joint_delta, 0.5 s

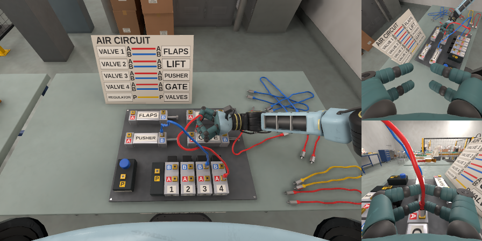R joints 71 40 -122 77 -157 -58 -53, 445 -45 954, -2 100 -8, 100 2 0, 0, tips 19 -5 107, 19 7 108, -19 11 108, -19 -10 108. L joints 59 120 -51 114 149 -67 19, 383 383 1240, 45 -60 -66, -86 -50 -13, 26, tips 19 21 109, 19 -21 109, -19 -21 109, -19 21 109. Torso joints 792. Base. Head 0 57. Camera 124 2 1478, 54 0 -84, 0 -100 0

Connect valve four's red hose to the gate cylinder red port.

R502474498507520532489500t500508494i500488489m500486490r500513490 L500499501499501499500501t500500500i500499500m500500500r500500500 B500500500 E499500
